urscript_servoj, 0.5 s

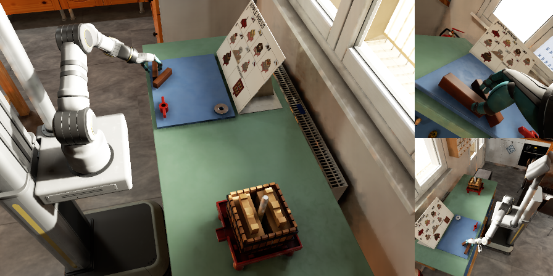R joints -84 52 -9 84 -63 49 131, 313 482 58, 25 12 -96, 97 -9 24, 33, tips 12 16 105, 18 62 106, 3 62 106. Torso joints 535. Base. Camera 289 -677 987, 14 61 -78, 98 -22 1
servoj([-1.4633, 0.9136, -0.1591, 1.4652, -1.0919, 0.8622, 2.2946])
rq_move(150)
set_thumb([0.012, 0.016, 0.105])
set_index([0.018, 0.062, 0.106])
set_middle([0.003, 0.062, 0.106])
set_torso([0.535])
set_base([0.000, 0.000, 0.0000])

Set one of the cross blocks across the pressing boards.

servoj([-1.4693, 0.9830, -0.1691, 1.4388, -1.1068, 0.8378, 2.3424])
rq_move(151)
set_index([0.018, 0.062, 0.105])
set_base([0.000, 0.000, 0.0001])
